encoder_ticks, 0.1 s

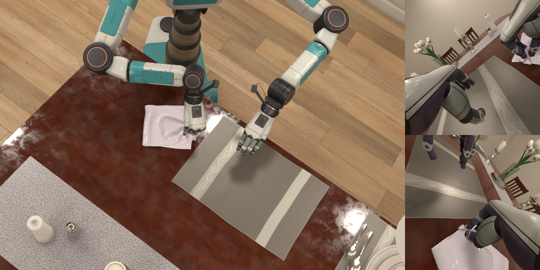R joints 66 34 -75 113 29 -87 67, 534 -63 41, 1 -9 -100, 100 7 1, 0, tips 16 39 123, 21 53 120, 3 49 123, -12 48 120, -28 61 108. L joints 81 49 -88 99 67 -31 15, 616 101 83, 19 -17 -97, -71 66 -25, 60, tips 15 -10 122, 21 -85 123, 4 -85 123, -12 -86 120, -28 -87 105. Torso joints 320. Camera 1191 -333 1557, -38 18 -91, 17 98 12
2796,2439,1191,3338,2380,1056,2815,0,16,39,123,21,53,120,3,49,123,-12,48,120,-28,61,108,2970,2606,1046,3173,2805,1692,2215,60,15,-10,122,21,-85,123,4,-85,123,-12,-86,120,-28,-87,105,320

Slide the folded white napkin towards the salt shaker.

2800,2440,1195,3342,2386,1051,2813,0,16,52,117,20,47,118,4,44,121,-12,48,120,-28,61,108,2970,2606,1046,3172,2805,1692,2214,60,15,-10,122,21,-85,123,4,-85,123,-12,-87,120,-28,-87,105,320
